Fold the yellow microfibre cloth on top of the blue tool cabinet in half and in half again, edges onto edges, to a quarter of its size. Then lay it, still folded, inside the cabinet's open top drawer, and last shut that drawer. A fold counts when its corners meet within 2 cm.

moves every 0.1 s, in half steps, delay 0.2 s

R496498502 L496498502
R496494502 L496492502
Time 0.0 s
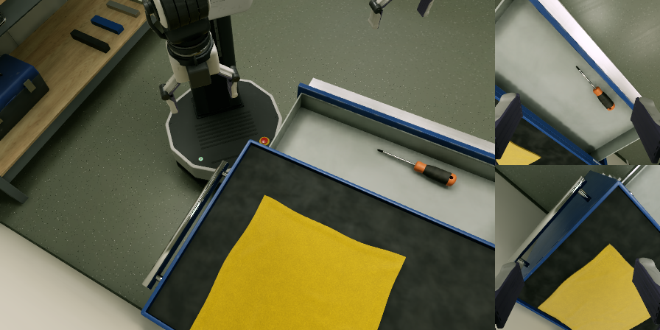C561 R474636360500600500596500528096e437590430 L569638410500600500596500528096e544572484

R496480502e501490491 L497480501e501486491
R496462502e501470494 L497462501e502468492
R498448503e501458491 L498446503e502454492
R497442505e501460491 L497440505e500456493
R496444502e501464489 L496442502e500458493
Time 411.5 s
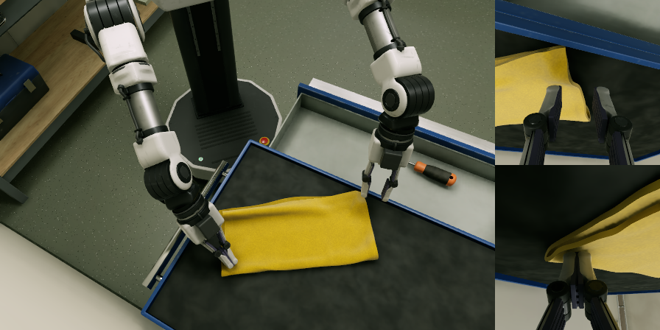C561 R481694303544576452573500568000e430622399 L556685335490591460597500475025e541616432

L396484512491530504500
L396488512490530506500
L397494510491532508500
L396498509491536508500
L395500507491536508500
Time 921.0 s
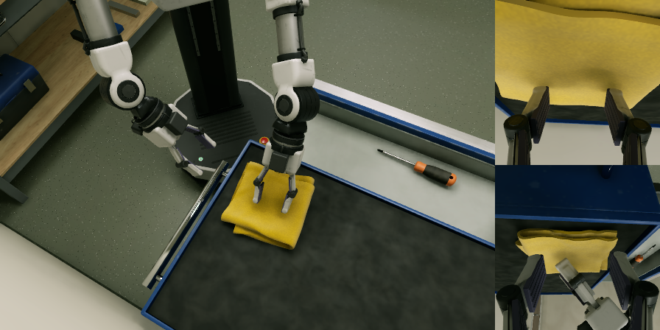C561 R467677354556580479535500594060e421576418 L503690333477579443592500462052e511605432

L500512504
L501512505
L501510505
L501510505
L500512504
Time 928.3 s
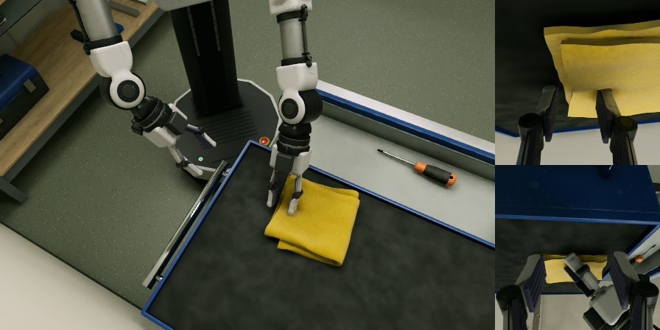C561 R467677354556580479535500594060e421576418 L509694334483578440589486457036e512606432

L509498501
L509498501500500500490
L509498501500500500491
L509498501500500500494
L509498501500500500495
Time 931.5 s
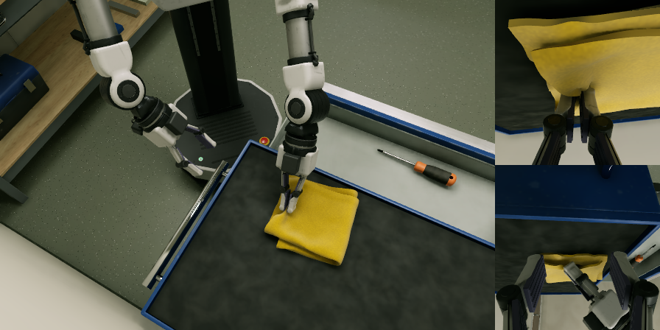C561 R467677354556580479535500594060e421576418 L512692332483578439589486457004e514606432

L487498511
L487498511500500500514
L487498511
L487498511
hold
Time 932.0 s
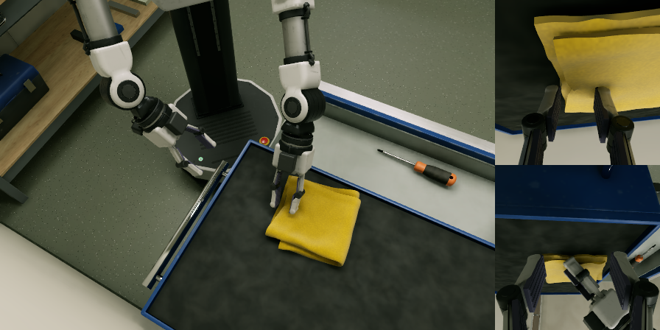C561 R467677354556580479535500594060e421576418 L510692333483578440589486457038e513606432

hold
hold
L500498504501500494500
L497500505503500486500
hold
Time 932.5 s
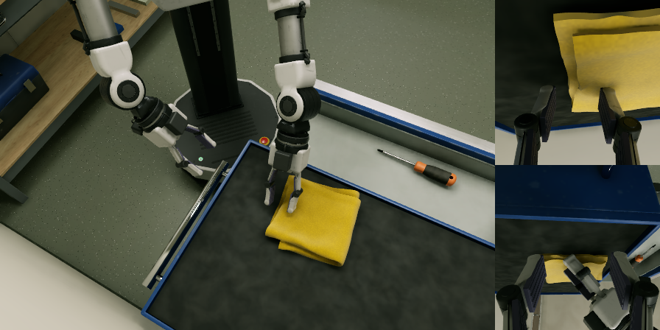C561 R467677354556580479535500594060e421576418 L508692334483578440589486457041e511605432

L500498504
hold
hold
hold
hold
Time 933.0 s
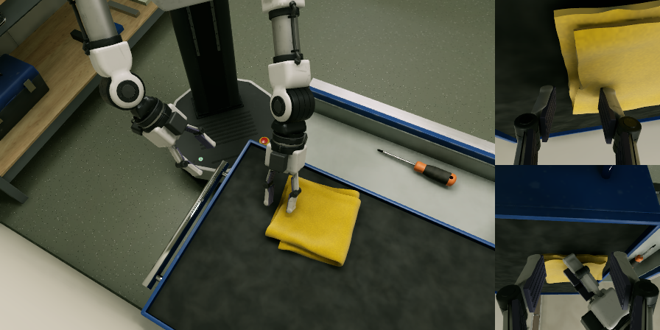C561 R467677354556580479535500594060e421576418 L508692334488580441588481457040e509605432

L503494502
L505496503
L505502503
L501510505
L500512504
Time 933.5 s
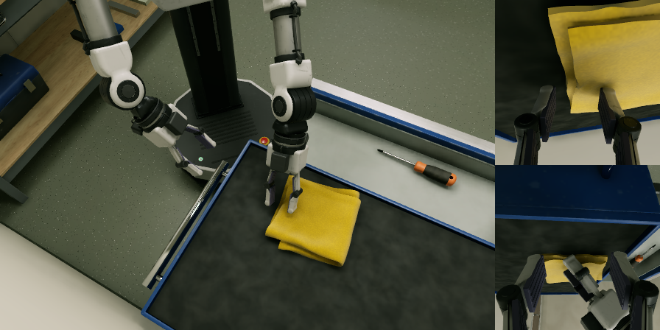C561 R467677354556580479535500594060e421576418 L508692334488580441588481457041e510605432

L500512504
L501510505
L501506505
hold
L501498505
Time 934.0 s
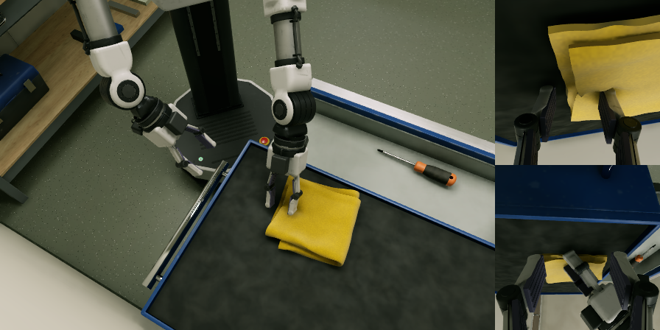C561 R467677354556580479535500594060e421576418 L508695333488580441588481457041e510607432

hold
hold
hold
L500500504
hold
L502500504500500500489
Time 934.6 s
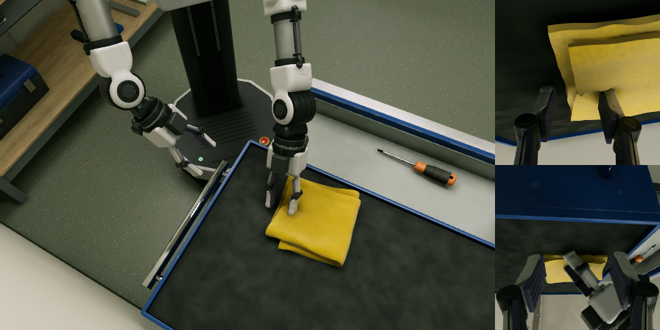C561 R467677354556580479535500594060e421576418 L508694333488580441588481457041e510607432

L506500501
L509500501502500501481
L511502501
L512502500500500500490
L512500500500500500500
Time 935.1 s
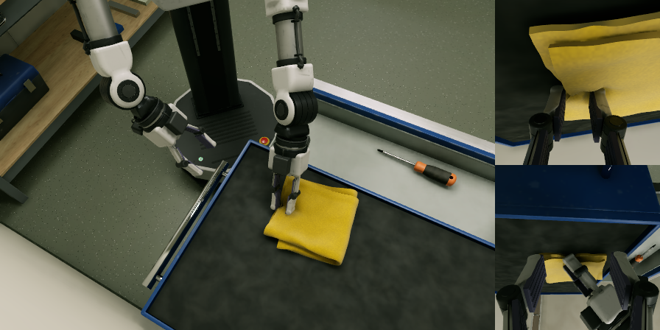C561 R467677354556580479535500594060e421576418 L509694333488580441588481457022e511607431

L509498501500500500493
L509498501500500500494
L506498501
hold
L502498504
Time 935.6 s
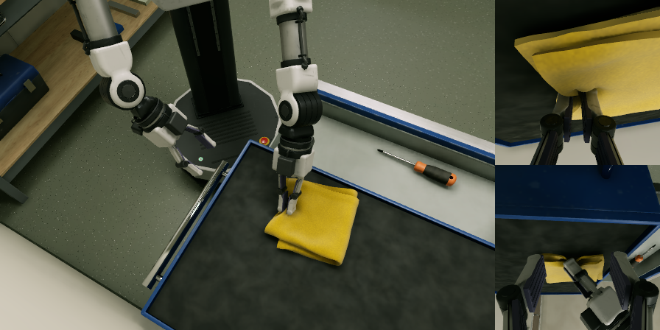C561 R467677354556580479535500594060e421576418 L512694332489580441588481457008e512608431

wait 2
L503486502
L505472503502500501500
L508462502
L508464502
L505476503500502500500
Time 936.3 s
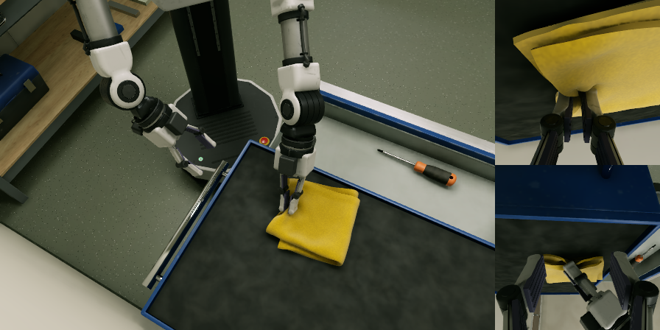C561 R467677354556580479535500594060e421576418 L512692332489580442588481456008e513607432

hold
hold
hold
L500498504
L500496504
L506486501498498503500
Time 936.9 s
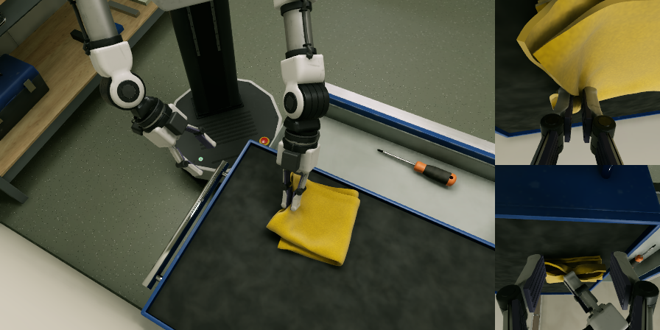C561 R467677354556580479535500594060e421576418 L513687331488581442588481456008e513604432

L514474499497496505500
L525460496496494507500
L532454493497494510500
L535452490497494510500
L540456491497492510500
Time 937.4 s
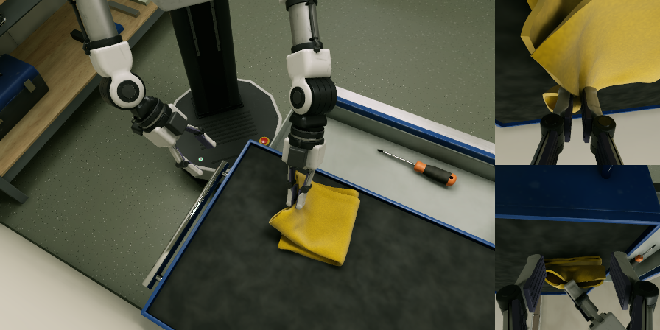C561 R467677354556580479535500594060e421576418 L516682330487579440590484459008e515602433

L542458487494490510500
L545460489494490510500
L546462487494490510500
L548464488494490510500
L546468487494488510500
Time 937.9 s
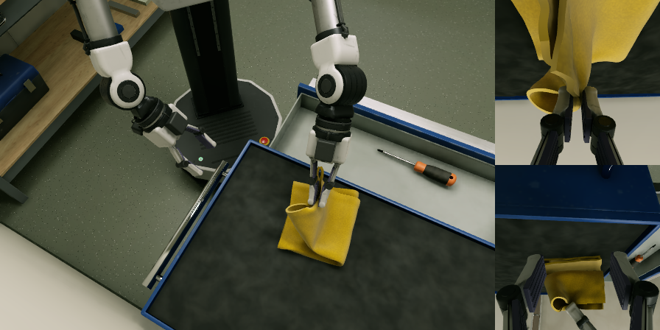C561 R467677354556580479535500594060e421576418 L527671326484576436593490466008e523600434

L549470487492488509500
L552476486493488508500
L554480487492490507500
L556484486491488508500
L556486486489488507500
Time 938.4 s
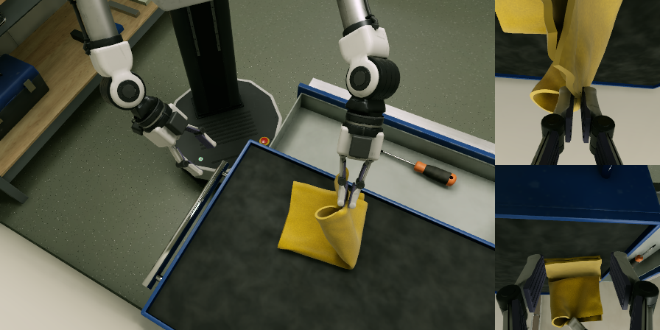C561 R467677354556580479535500594060e421576418 L539664322485571431597497475007e531602435

L556498486487486506500
L553508489486488504500
L541512493489490503500
L527512497492494502500
L512504500
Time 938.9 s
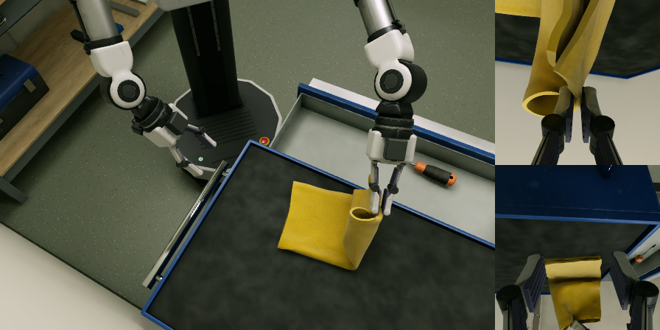C561 R467677354556580479535500594060e421576418 L553664318488564424599500485007e539608434

hold
L499498506498498499500
hold
L497498505
hold
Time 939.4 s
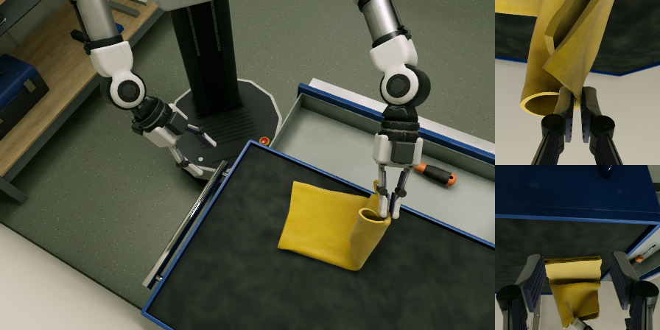C561 R467677354556580479535500594060e421576418 L556665317490561422599500487007e541610434

hold
hold
hold
L499488506
L501478505497500501500
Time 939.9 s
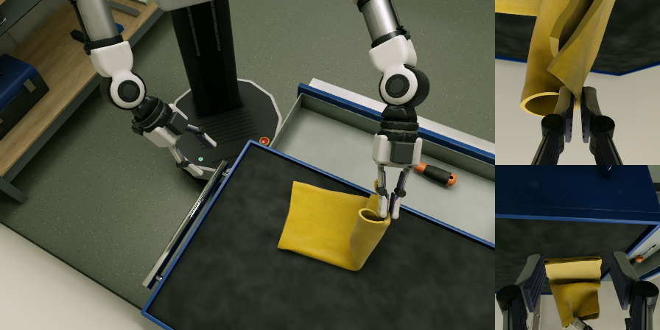C561 R467677354556580479535500594060e421576418 L555665317490561422599500487007e540610434

L505468503496498500500
L510468503494498499500
L516482500493496496500
L524504498491494492500
L527522497492492491500
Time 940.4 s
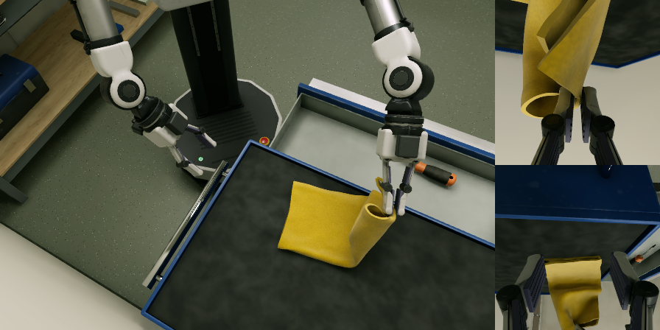C561 R467677354556580479535500594060e421576418 L557660317491559420599499488007e541608435

L525526496491492492500
L519528499
L512530502498498496500
L507524504
L502518504
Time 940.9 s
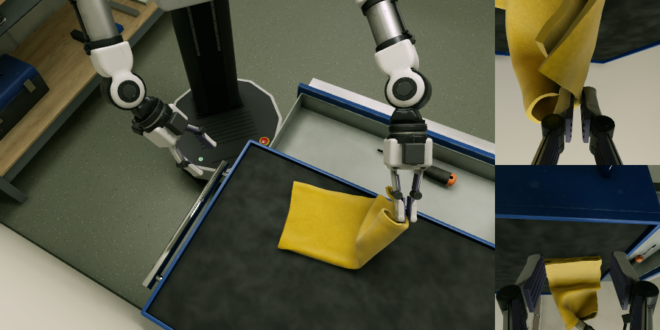C561 R467677354556580479535500594060e421576418 L563665315498555416600494493006e542612434

L501508505
hold
L498498508
hold
hold
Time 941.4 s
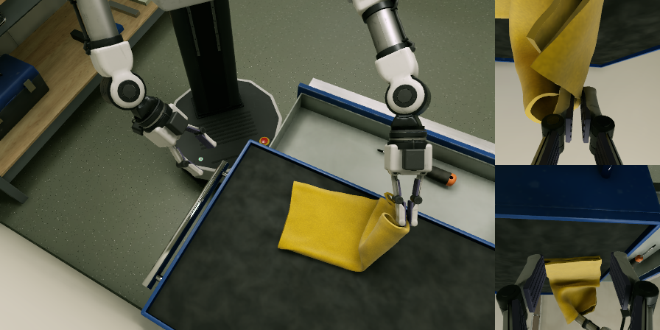C561 R467677354556580479535500594060e421576418 L564669314499555416600493494006e543615433

hold
hold
L497498510
hold
L495498509
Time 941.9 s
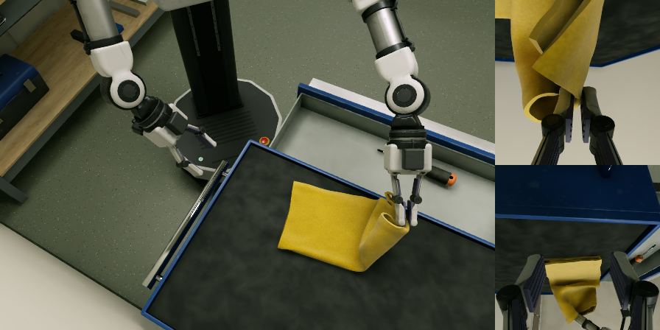C561 R467677354556580479535500594060e421576418 L564669314499555416600493494006e543615433

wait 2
L499498506
hold
L492496509
L483490513503502502500
L472484516505504503500
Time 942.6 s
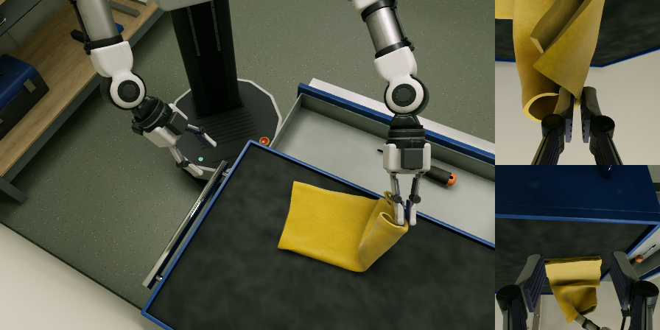C561 R467677354556580479535500594060e421576418 L564669315499555416600493494006e543614433

L461480519509506505500
L453480522510506506500
L452478523511508504500
L453480522511508504500
L451486521511508504500
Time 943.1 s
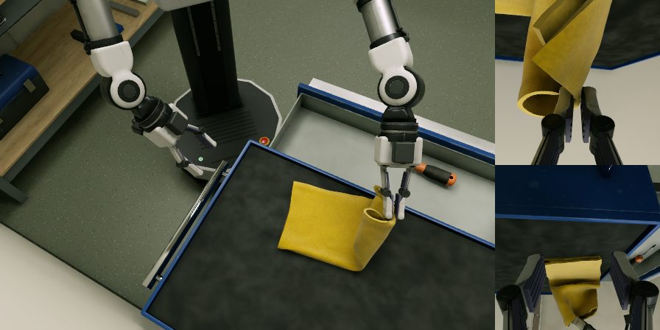C561 R467677354556580479535500594060e421576418 L557666317494559419599496490006e540608434

L450492520511506504500
L450498520511506501500
L449502517512508500500
L447508516511508497500
L451512513511506497500
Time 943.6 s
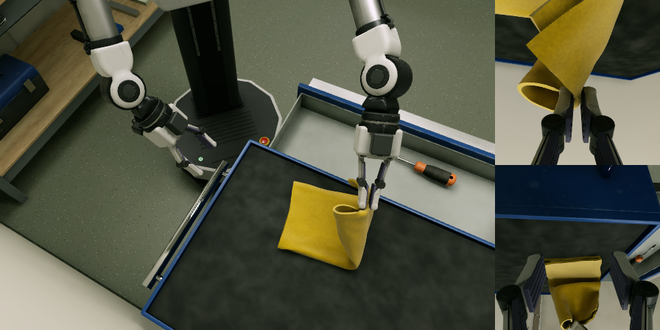C561 R467677354556580479535500594060e421576418 L545663321488566426599500484006e534602435

L451514513511506497500
L454518513510506499500
L455522514509508496500
L458526513509506496500
L461530512507506495500
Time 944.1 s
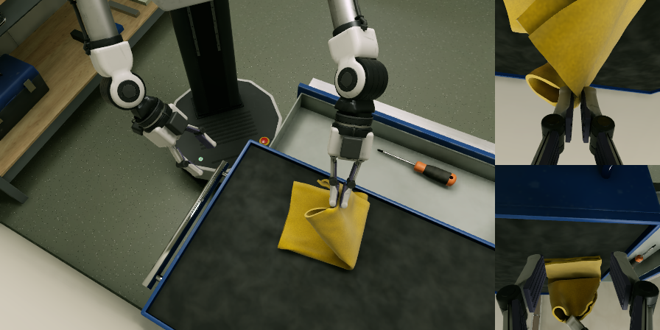C561 R467677354556580479535500594060e421576418 L533666323486573433598499479006e527601435

L462534510507506495500
L464536511507506495500
L466538511507504495500
L472538509506504494500
L477534508505504496500
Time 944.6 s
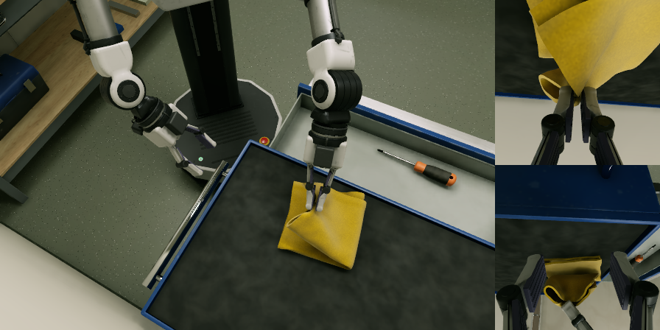C561 R467677354556580479535500594060e421576418 L523674325486578439596497474007e521604433

L484526507
L490514506
hold
hold
hold
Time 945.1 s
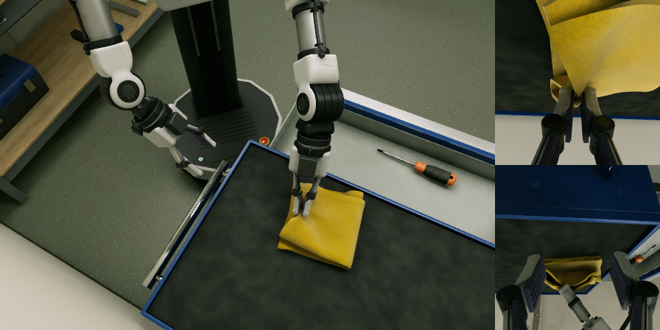C561 R467677354556580479535500594060e421576418 L518682326487580442596495472007e518608431

hold
hold
L502498504
L503498502
hold
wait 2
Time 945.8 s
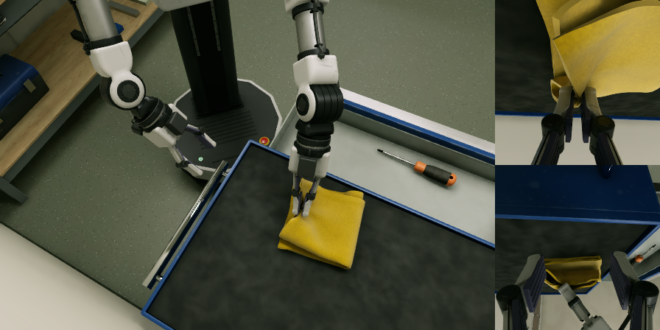C561 R467677354556580479535500594060e421576418 L518682326487580442596495472007e518608431

L497504505501500498500
L494508506500502496500
L492516507500502493500
L492518507500502493500
L492520507502502492500
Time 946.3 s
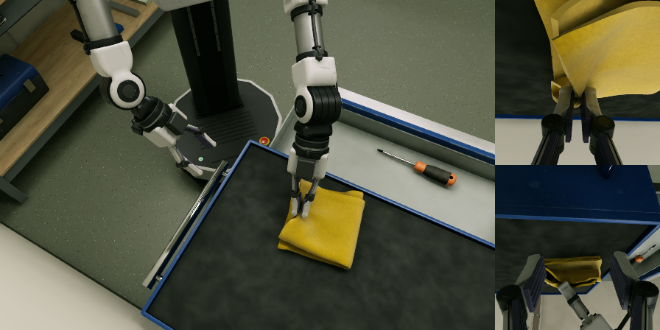C561 R467677354556580479535500594060e421576418 L517684326488581442596493471007e518609431

L494518506501502494500
L494520506499500495500
L496522507498500496500
L497516505499500497500
L498510503
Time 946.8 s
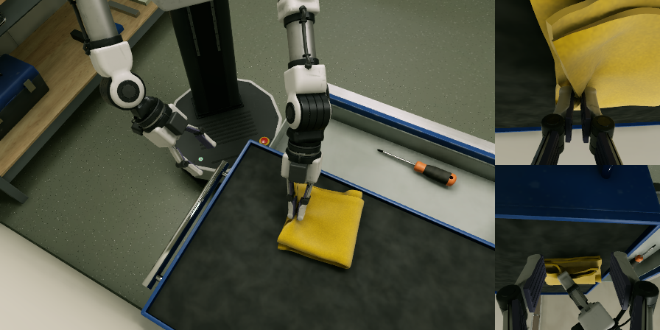C561 R467677354556580479535500594060e421576418 L516689327492581443595488470007e515611430

hold
hold
hold
L501494510
L502492513
L501494514
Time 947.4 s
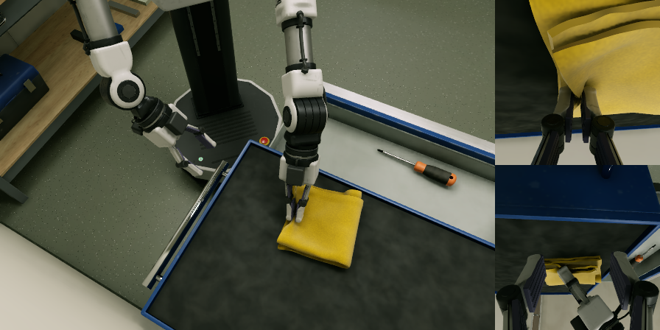C561 R467677354556580479535500594060e421576418 L515691326493582443595488470007e515613430

L500502512
hold
hold
hold
L496498507500500500509
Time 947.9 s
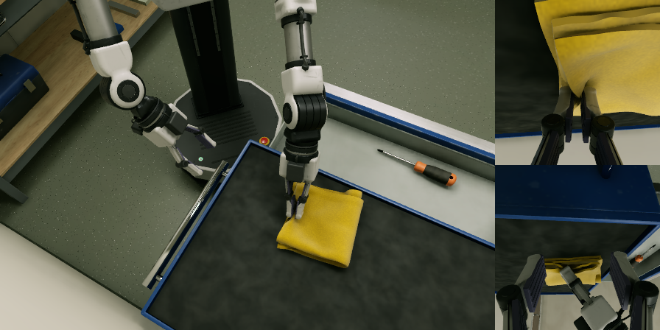C561 R467677354556580479535500594060e421576418 L515691328493581442595488470007e514610430

L491498508500500500521
L488498509
L486496508500500500518
L486496508
L488498509
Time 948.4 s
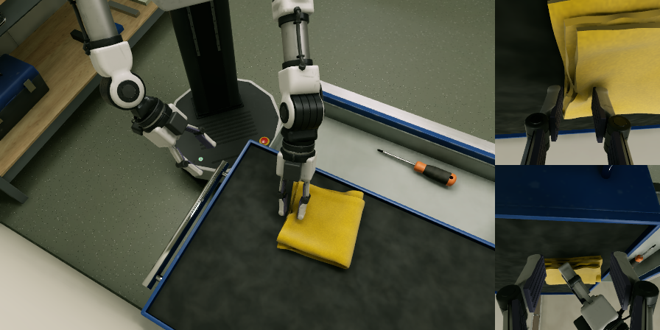C561 R467677354556580479535500594060e421576418 L514691329493582443595488470031e513610431

hold
hold
L501498503
hold
hold
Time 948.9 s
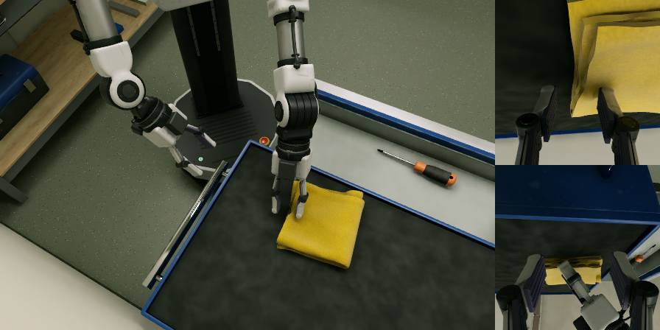C561 R467677354556580479535500594060e421576418 L512691330493582443595487470038e511609431

hold
L500486504
L500476507500500500497
L507468516501502503497
L515470527504502505497
L523480536505502507500
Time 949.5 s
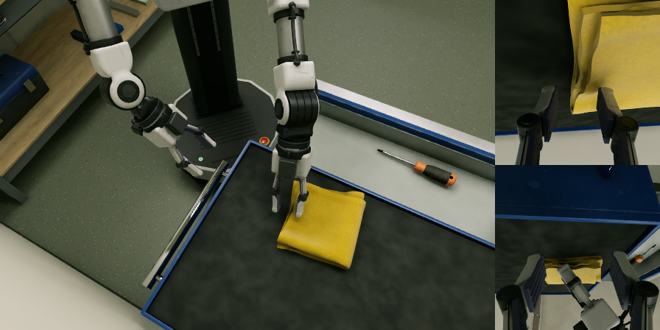C561 R467677354556580479535500594060e421576418 L512689330493582443595488470036e511608431

L526490540507502508500
L527502541507502508500
L526510540508502507500
L521514533506502506500
L513508521504500505500
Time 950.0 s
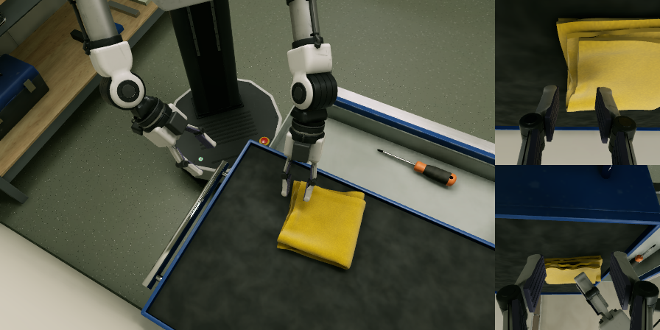C561 R467677354556580479535500594060e421576418 L517686338487584447595495468034e515599434

L505504512
hold
hold
L500498504
hold
L502500504
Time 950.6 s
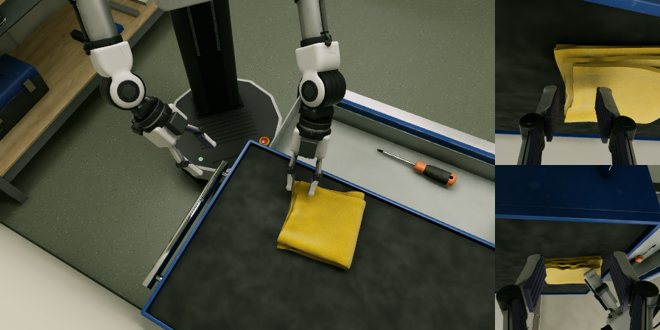C561 R467677354556580479535500594060e421576418 L519688341485584449595498468034e518598435

L502506504
L503510502
L503510502
L503510502
L502510504
L500510504
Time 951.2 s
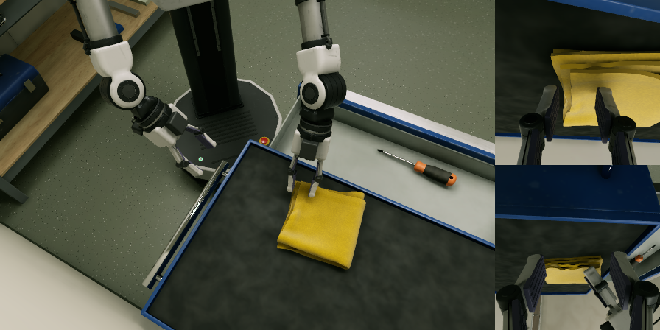C561 R467677354556580479535500594060e421576418 L520690341485585449595498468034e518599434

L500510504
hold
hold
L500496504
hold
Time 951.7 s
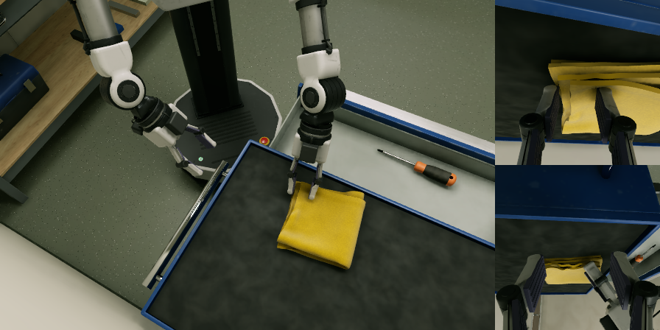C561 R467677354556580479535500594060e421576418 L520692341485584449595498468034e519601434

hold
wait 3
L502498504504500509500
L503496502507500516500
L503496502505500515500
hold
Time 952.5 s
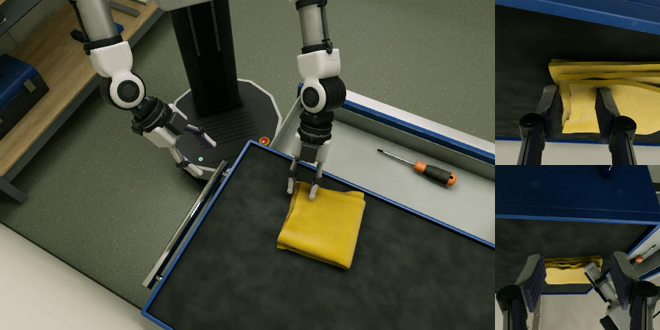C561 R467677354556580479535500594060e421576418 L520692341483585449595500468034e519601434

hold
hold
hold
L505498503500500500490
L509500501500500500490
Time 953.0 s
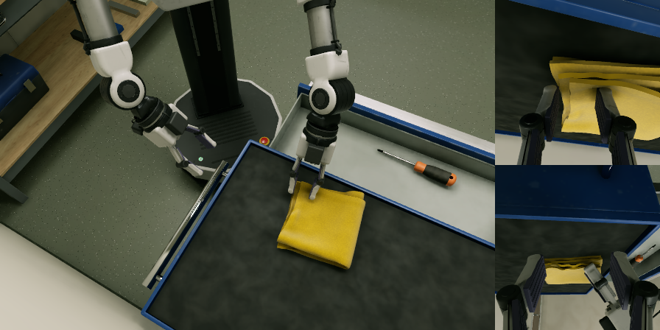C561 R467677354556580479535500594060e421576418 L520692341478585452595507468034e522602433

L512500500500500500490
L510500499500500500490
L509498501500500500490
L506498501500500500492
L506496501500500500493
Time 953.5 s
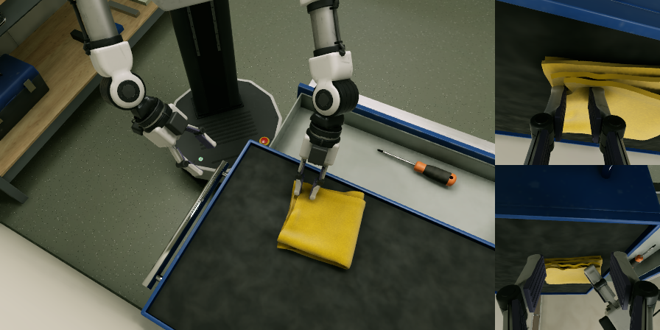C561 R467677354556580479535500594060e421576418 L523692340478585452595507468017e523603433

L506498501
L506498501500500500495
hold
hold
hold
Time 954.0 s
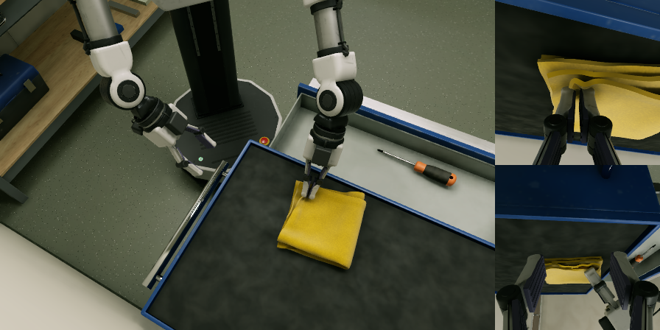C561 R467677354556580479535500594060e421576418 L524692340478585452595507468003e525604433

L500492504
L500488504499500502500
L500488504
hold
hold
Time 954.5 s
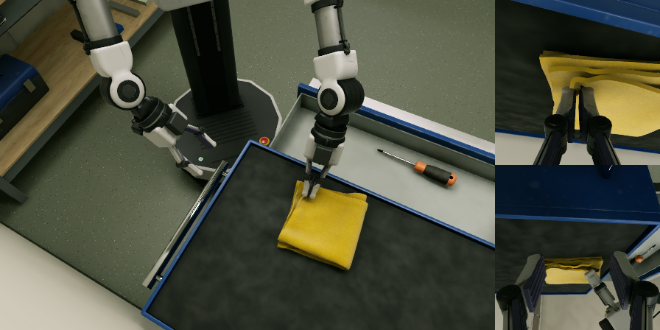C561 R467677354556580479535500594060e421576418 L524690340477585452595507468003e525603433

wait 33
L495498504498500499500
L492498507498500496500
L485498510497500494500
L482498511497502494500
L480498511498502492500
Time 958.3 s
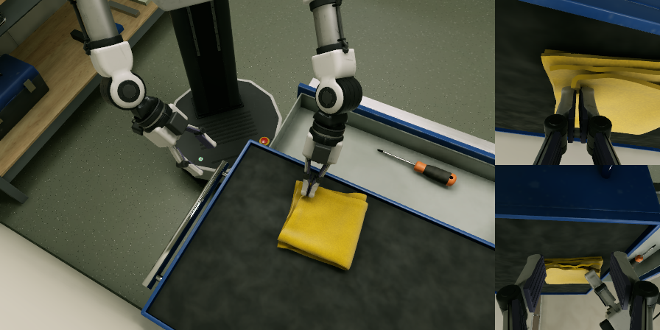C561 R467677354556580479535500594060e421576418 L523690340479584451595506468003e524602434

L482496511498500492500
L481500512
L484502512499500495500
L491504508
L495504504
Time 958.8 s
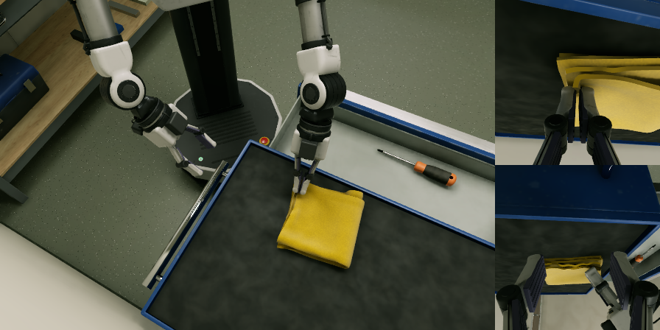C561 R467677354556580479535500594060e421576418 L519690342483585450595500468003e518599435

hold
hold
hold
hold
R514500492498502499495
R532502477499506497488
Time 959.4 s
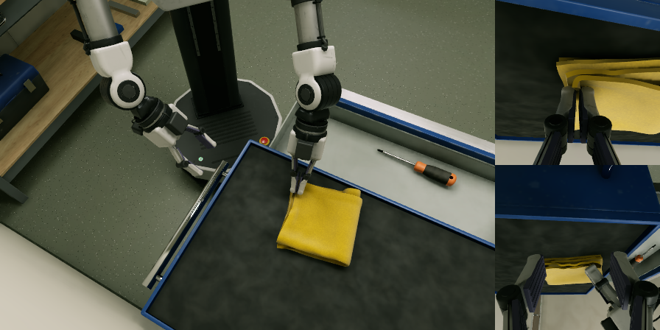C561 R467677354556580479535500594060e421576418 L518691342484585449595498468003e517599434

R549506463498508496500
R558506455499510495492
R563506451497510494500
R565504452497510494491
R563504451495512493500
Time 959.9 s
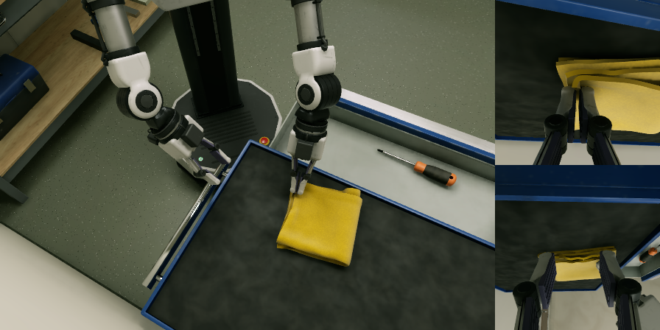C561 R477678346557578475540500592041e427581416 L518691342484585449595498468003e517599434

R563504451495512493495
R562506452494512494500
R559508458496512495500
R557508461496514495500
R553506464496514495500
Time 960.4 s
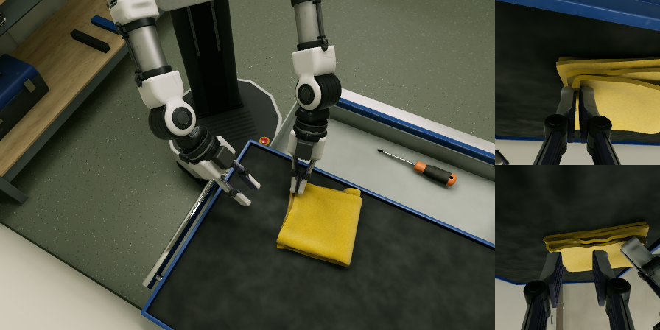C561 R492680333558575468548500588028e436593412 L518691342484585449595498468003e517599435

R551506467494514494500
R550508469494514494500
R549510471496516495500
R546512471496514495500
R536514477498510496500
